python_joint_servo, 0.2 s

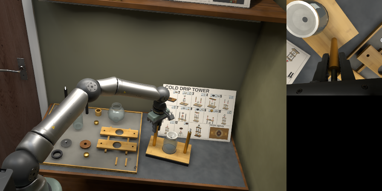R joints 21 71 -54 61 54 71 67, 522 -476 926, 0 0 -100, -69 72 0, 18. Torso joints 587. Base. Camera -553 -370 1910, 81 -2 -59, 4 -100 8
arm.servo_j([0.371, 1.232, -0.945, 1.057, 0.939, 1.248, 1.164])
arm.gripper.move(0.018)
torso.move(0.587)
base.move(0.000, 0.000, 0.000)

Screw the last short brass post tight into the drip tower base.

arm.servo_j([0.354, 1.256, -1.003, 1.055, 0.996, 1.275, 1.523])
arm.gripper.move(0.001)
torso.move(0.585)
